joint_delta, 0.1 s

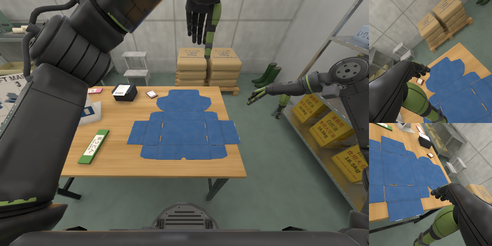R joints 46 60 -18 97 94 -87 -25, 473 -323 197, 1 12 -99, 63 77 10, 96, tips 15 -12 123, 21 106 124, 4 106 125, -13 107 122, -28 104 102. L joints 111 -1 -62 70 64 -110 62, 501 -62 415, 0 0 -100, -100 0 0, 96, tips 15 12 123, 21 -106 124, 4 -106 125, -13 -107 122, -28 -104 102. Torso joints 351. Base. Head 0 49. Camera 101 -3 537, 66 0 -75, 0 -100 0

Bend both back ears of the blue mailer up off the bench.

R509433471484471501440500 L501499500499500500500500 B500500500
